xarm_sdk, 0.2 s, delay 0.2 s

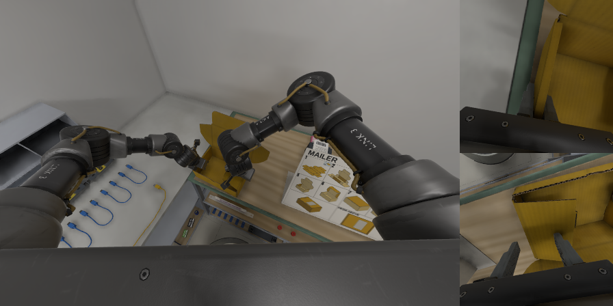R 449 -58 133, 31 -11 -95, 48 88 5, 62. L 563 137 41, 37 -20 -91, -47 -88 0, 10. Base. Head -1 54. Camera 120 -1 755, 58 -1 -81, -2 -100 0
right.set_servo_cartesian([448.8, -57.7, 132.7, 176.8, 18.7, 150.3])
right.set_gripper_position(482)
left.set_servo_cartesian([562.8, 136.6, 41.0, -179.8, -24.9, -28.0])
left.set_gripper_position(77)
base.move(0.0, 0.0, 0.0)
head.move(-1.1, 54.5)

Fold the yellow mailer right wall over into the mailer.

right.set_servo_cartesian([458.5, -54.7, 110.6, 180.0, 21.0, 150.0])
right.set_gripper_position(489)
left.set_servo_cartesian([563.9, 134.6, 34.8, -179.9, -26.1, -28.0])
left.set_gripper_position(71)
